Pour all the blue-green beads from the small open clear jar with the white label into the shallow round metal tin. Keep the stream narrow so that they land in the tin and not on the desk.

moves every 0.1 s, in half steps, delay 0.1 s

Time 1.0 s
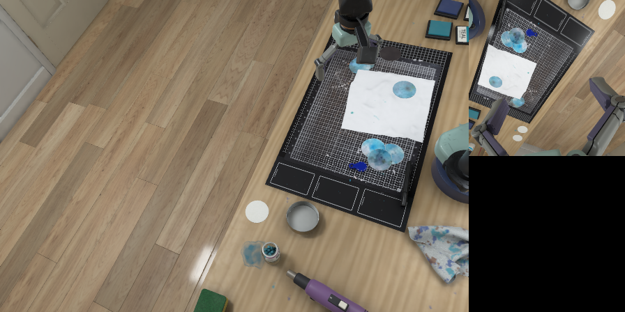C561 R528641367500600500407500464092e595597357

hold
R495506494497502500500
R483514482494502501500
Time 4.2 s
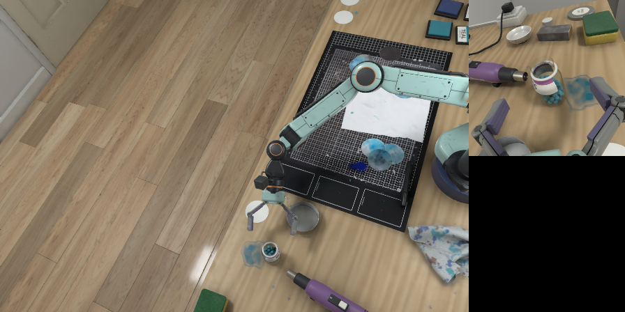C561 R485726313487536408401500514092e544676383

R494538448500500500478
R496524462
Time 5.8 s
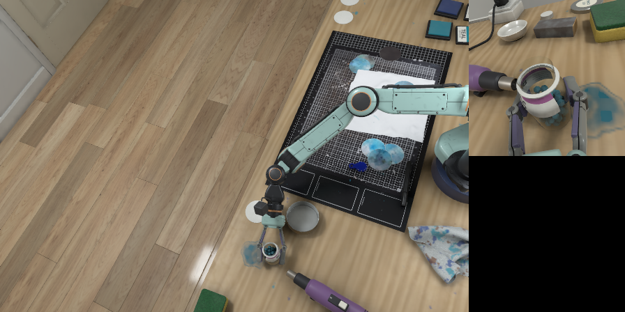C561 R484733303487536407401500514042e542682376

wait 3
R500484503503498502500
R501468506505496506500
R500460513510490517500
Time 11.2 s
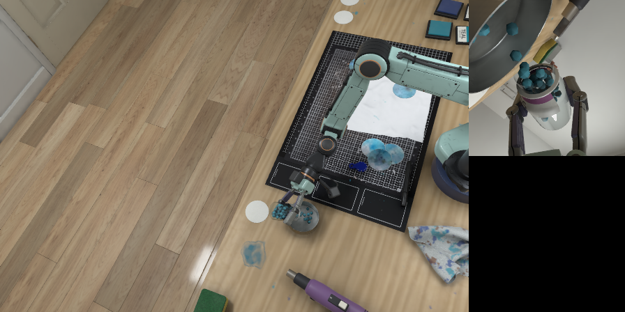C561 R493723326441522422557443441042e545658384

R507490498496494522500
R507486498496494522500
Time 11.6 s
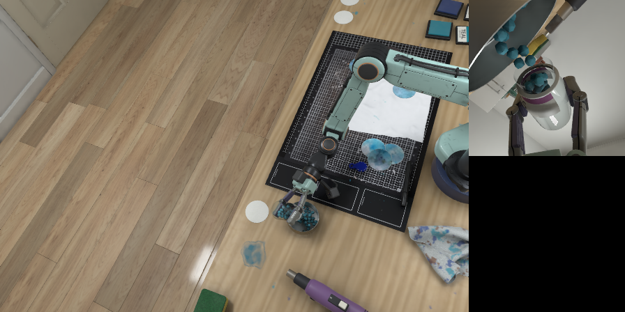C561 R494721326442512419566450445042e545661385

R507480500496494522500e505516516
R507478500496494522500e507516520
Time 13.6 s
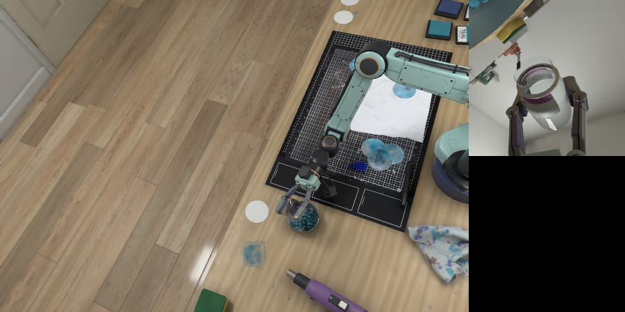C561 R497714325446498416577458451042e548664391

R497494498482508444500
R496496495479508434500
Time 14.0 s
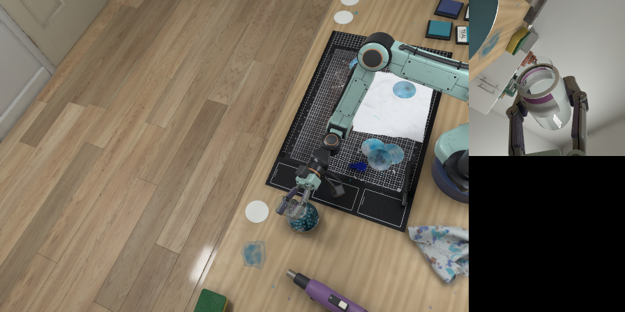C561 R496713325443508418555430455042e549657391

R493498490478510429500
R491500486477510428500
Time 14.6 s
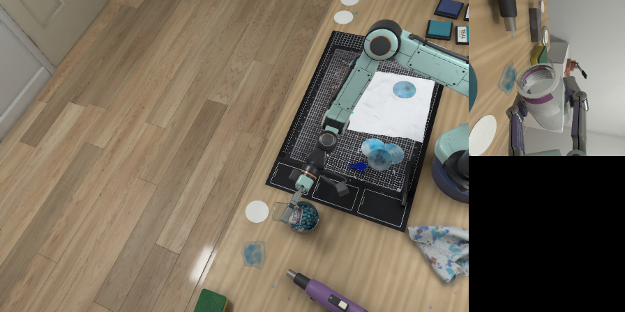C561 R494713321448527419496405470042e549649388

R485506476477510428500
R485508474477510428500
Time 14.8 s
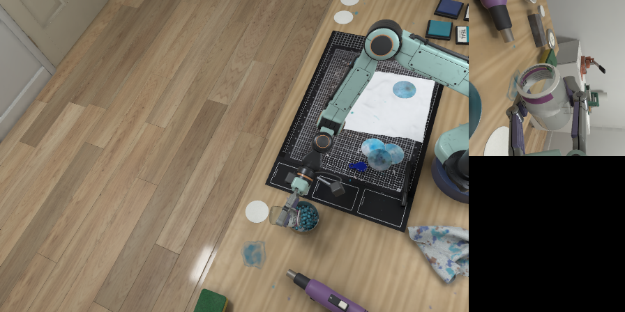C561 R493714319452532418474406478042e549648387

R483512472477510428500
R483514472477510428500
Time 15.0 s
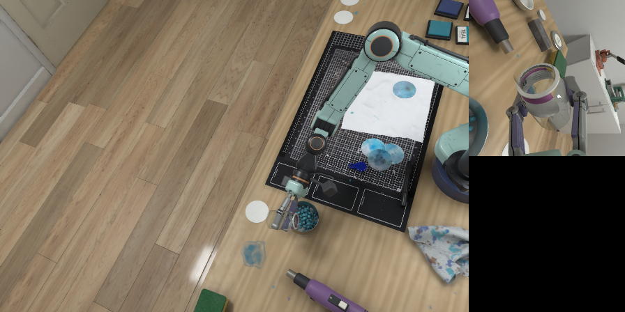C561 R491714316457536417454413485042e548649386

R483518472477510428500
R483518470478510429500
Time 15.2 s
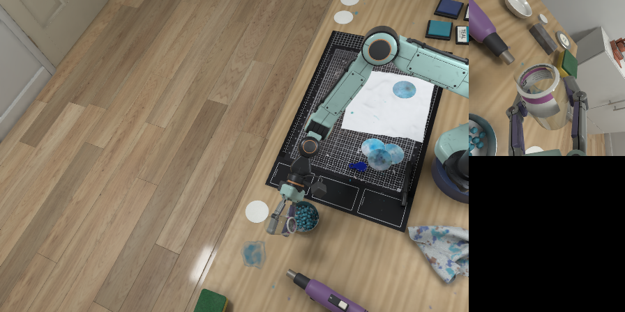C561 R490716314463539416435424493042e547652385

R483522470478510429500
R483526472477510430500
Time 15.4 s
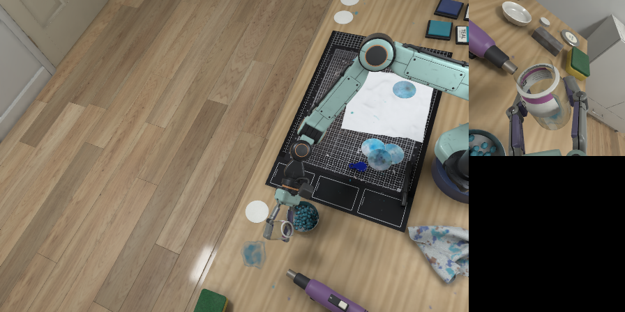C561 R488718311470541414420440500042e545656384

R485530474475510429500
R486532475477510430500
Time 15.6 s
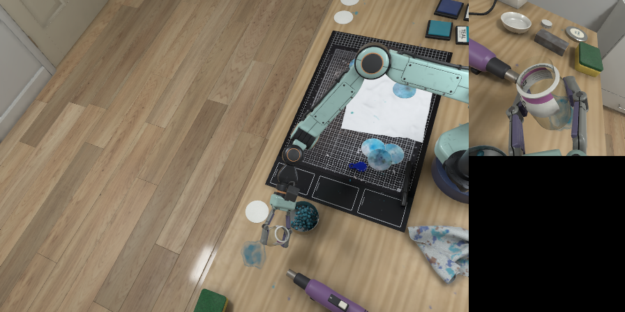C561 R487720309476540412409458506042e544662383

R486540475478508436500
R485548476482508447500
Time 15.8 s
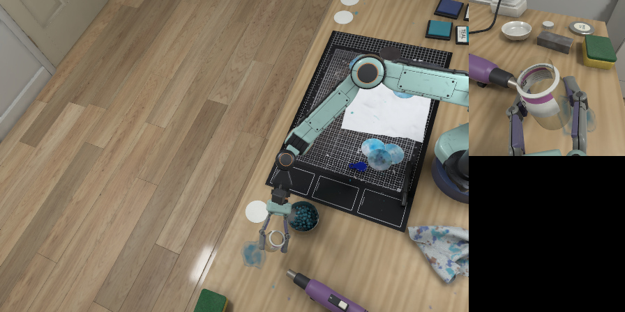C561 R485723307482539410403479511042e543669381

R489550482489506464500
R491544488
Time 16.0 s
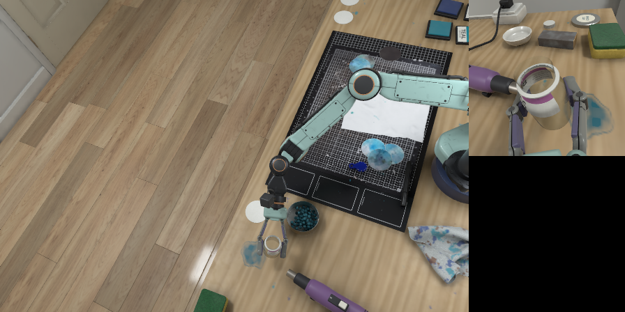C561 R484727305486536408401495514042e542677378

R496532495
R500522497
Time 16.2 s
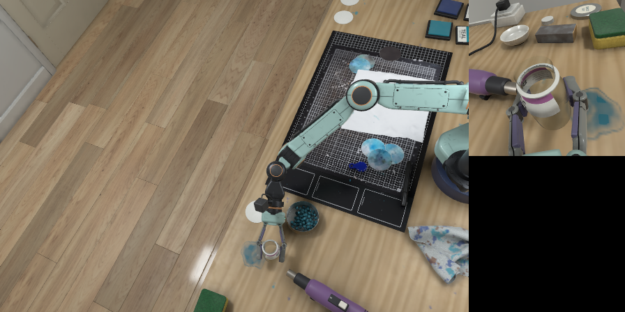C561 R484731304486536408401500514042e542680376

R500512500
hold
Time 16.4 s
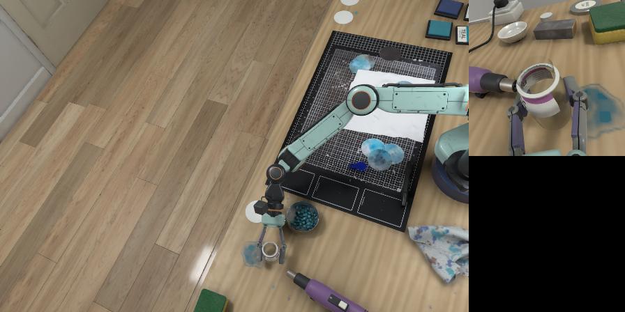C561 R484733303486536408401500514042e542681376

hold
hold
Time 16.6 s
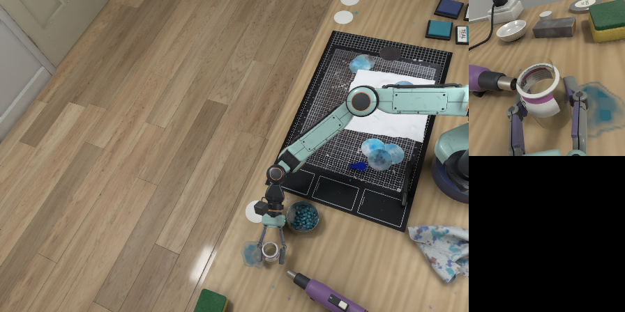C561 R484733304486536408401500515042e542681376

R500500500500498500527
hold
hold
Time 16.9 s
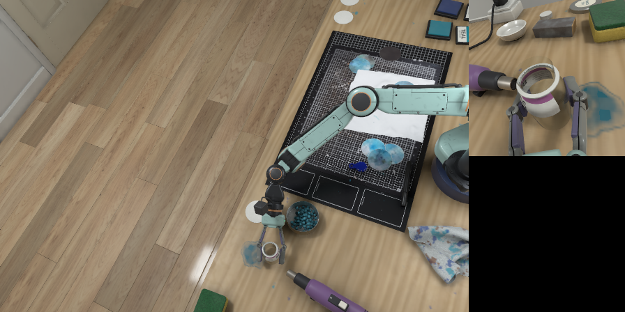C561 R484733304487536408401500514049e542681375

hold
hold
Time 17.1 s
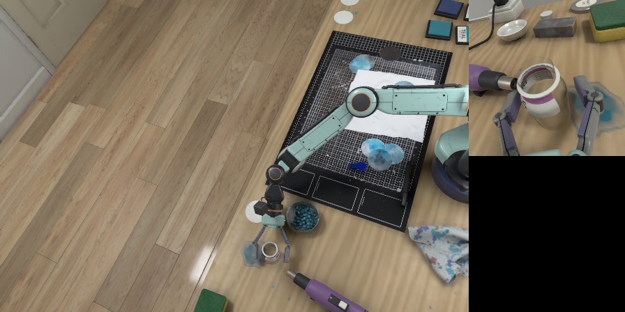C561 R484733303487536408401500514069e542681375

hold
R501496508500500500523
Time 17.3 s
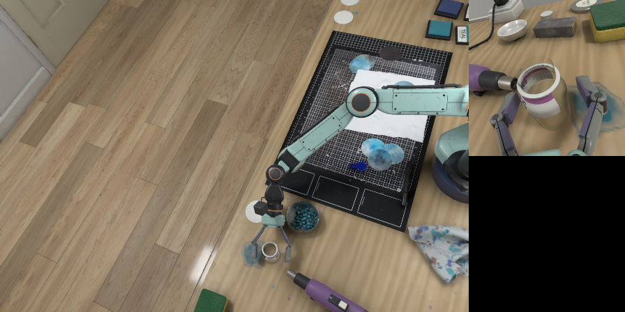C561 R484733303487536408401500514069e542681375

R503488522
R506470542
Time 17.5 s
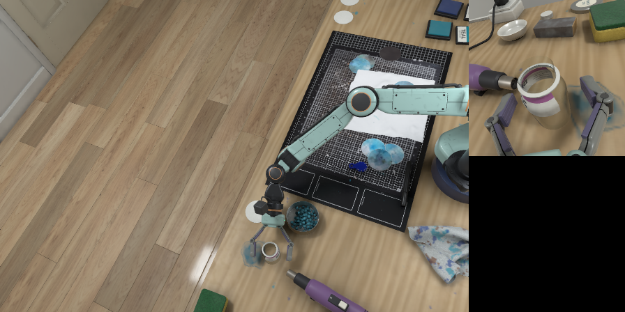C561 R484732305487536408401500514091e542681377

R508450556
R508430563
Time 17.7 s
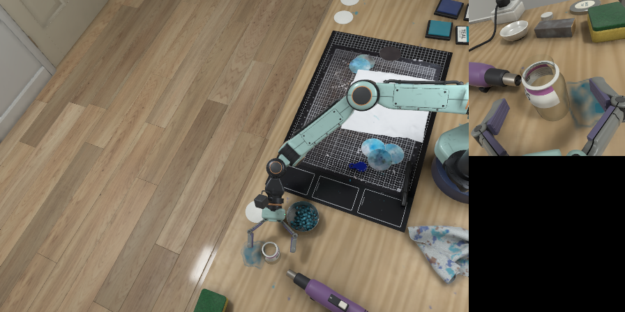C561 R484729309487536408401500514092e543677381

R509416559
R507414548
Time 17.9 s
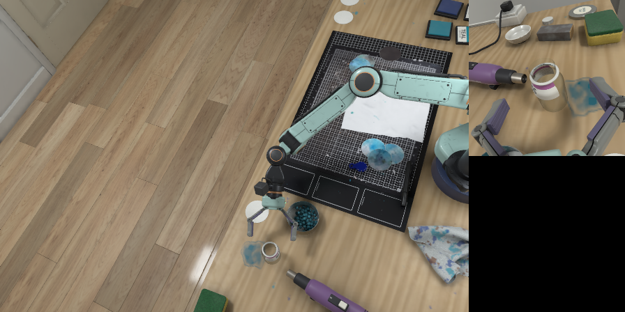C561 R485722315487536408401499514092e545671386

R505424534
R503444520500500500500
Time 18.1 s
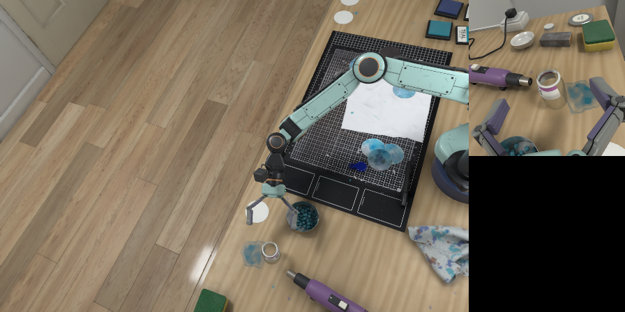C561 R486713319487536408401499514092e546666389

hold
R500488503
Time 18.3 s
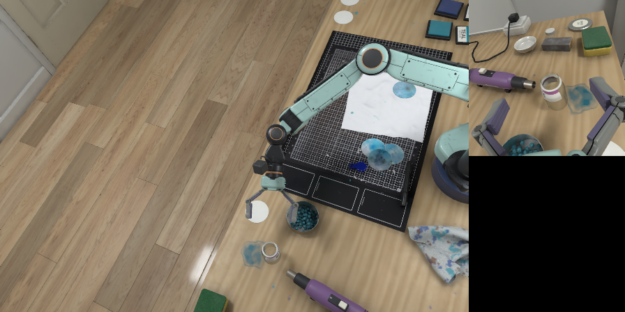C561 R486711319487536408401499514092e547663390

hold
hold
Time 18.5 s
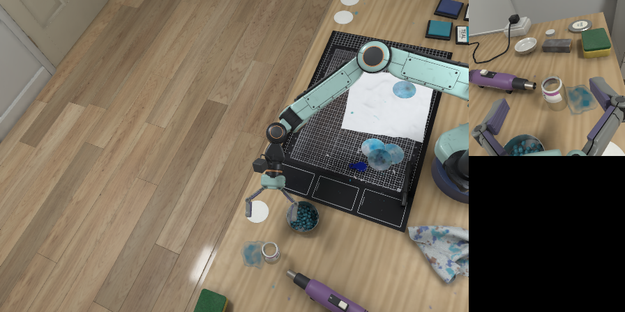C561 R486711320487536408401500514092e547663390

hold
hold
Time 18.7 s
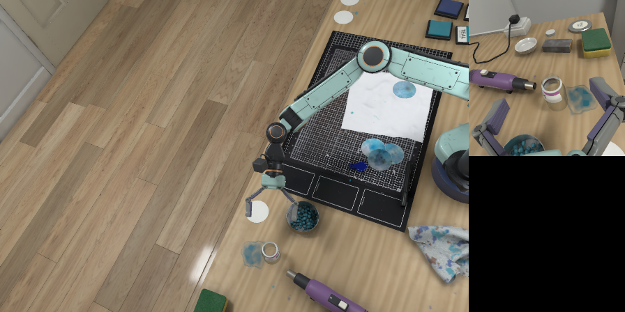C561 R486711320487536408401500514092e547663390

hold
hold
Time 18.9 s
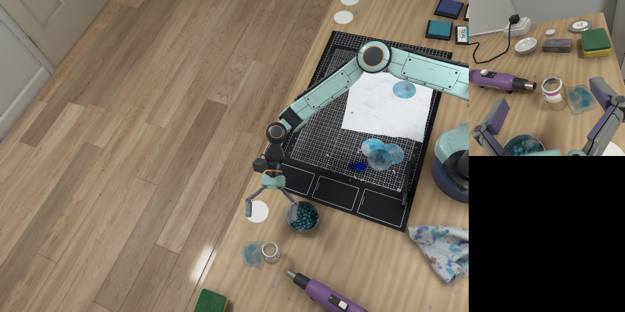C561 R486711320487536408401500514092e547663390

hold
hold
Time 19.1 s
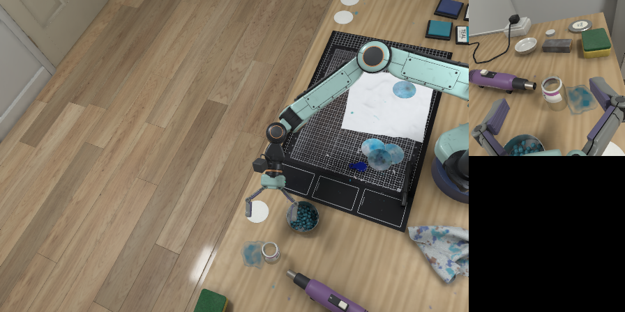C561 R486711320487536408401500514092e547663390

done
